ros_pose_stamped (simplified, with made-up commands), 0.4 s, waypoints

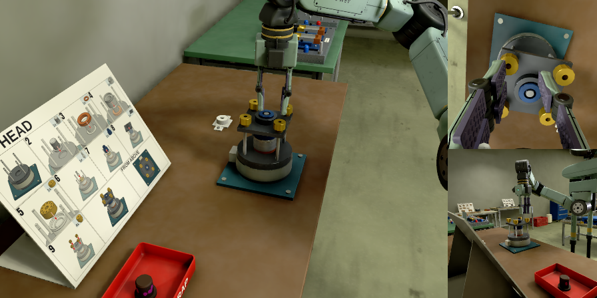R 623 -105 220, 1 0 -100, 98 21 1, 36. Base. Camera 451 714 643, 28 -79 -55, -95 -32 -1
pose: {position: {x: 0.6227, y: -0.1054, z: 0.2196}, orientation: {x: 0.628, y: 0.778, z: 0.002, w: 0.002}}
gripper: {position: 0.0362}
base: {forward: 0.0000, left: 0.0000, turn_left: 0.000}

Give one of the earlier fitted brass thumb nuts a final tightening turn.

pose: {position: {x: 0.6068, y: -0.1056, z: 0.2096}, orientation: {x: 0.500, y: 0.866, z: 0.000, w: 0.001}}
gripper: {position: 0.0372}
base: {forward: 0.0006, left: -0.0002, turn_left: 0.000}
